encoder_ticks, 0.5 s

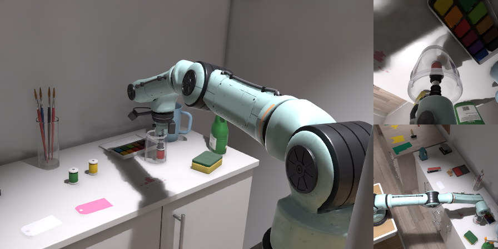R joints 21 85 15 29 -17 65 -73, 979 -364 45, 2 -1 -100, 87 -50 2, 40. Camera 0 516 627, 66 -67 -35, -69 -72 7
2292,3020,2223,2378,1851,2792,1216,40

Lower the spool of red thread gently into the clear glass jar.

2293,2995,2218,2402,1857,2792,1219,40
